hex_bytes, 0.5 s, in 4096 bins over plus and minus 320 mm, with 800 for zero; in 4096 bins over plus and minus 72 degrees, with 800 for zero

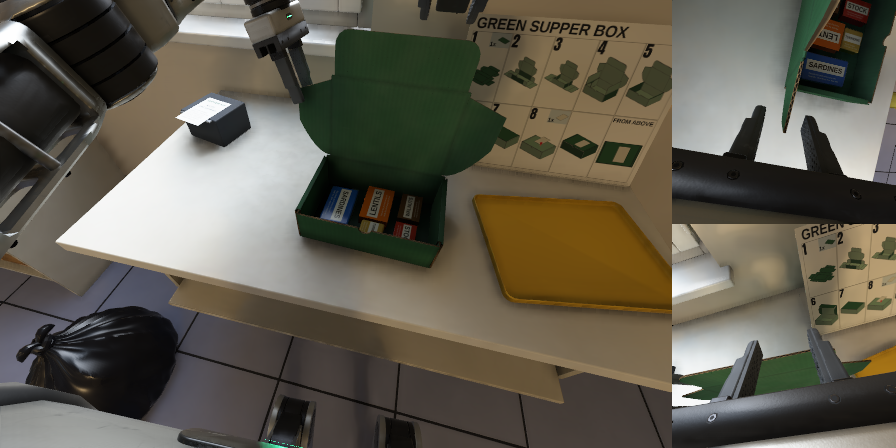R 149 99 446, 23 64 73, 95 0 -30, 50. L -61 232 504, 31 94 -16, -30 -6 -95, 40. Base. Camera 427, 0 77 63, 100 0 0

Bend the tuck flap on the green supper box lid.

7F97FF842800800800A3980280980E80880E7F4FFF800800800
